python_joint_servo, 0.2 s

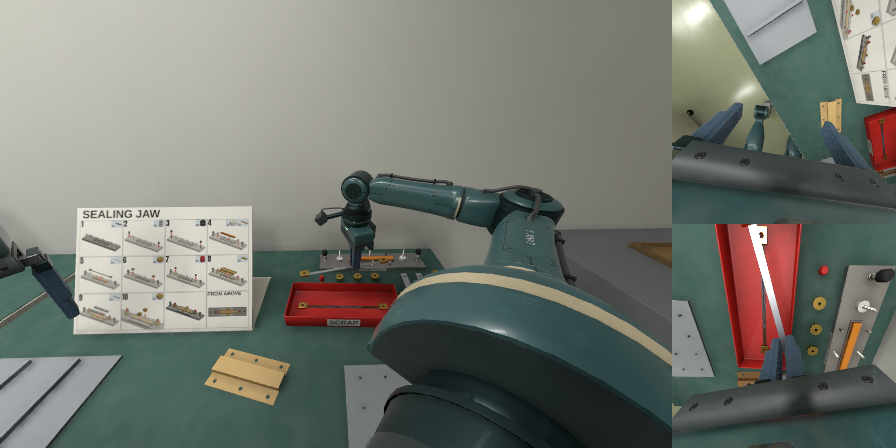R joints 58 94 -55 110 93 -93 -37, 344 -472 948, -1 0 -100, 81 -59 -1, 7. L joints 112 17 -92 79 -70 98 -116, 479 44 1088, 0 0 -100, 0 -100 0, 110. Torso joints 357. Base. Head -51 28. Camera 86 -71 1314, 55 -69 -47, -78 -63 0
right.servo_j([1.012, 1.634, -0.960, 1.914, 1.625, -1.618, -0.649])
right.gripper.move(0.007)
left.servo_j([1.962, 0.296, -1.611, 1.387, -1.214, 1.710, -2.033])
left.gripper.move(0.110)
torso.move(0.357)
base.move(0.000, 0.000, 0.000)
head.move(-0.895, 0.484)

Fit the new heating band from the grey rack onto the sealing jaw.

right.servo_j([0.991, 1.643, -0.959, 1.727, 1.611, -1.603, -0.765])
right.gripper.move(0.000)
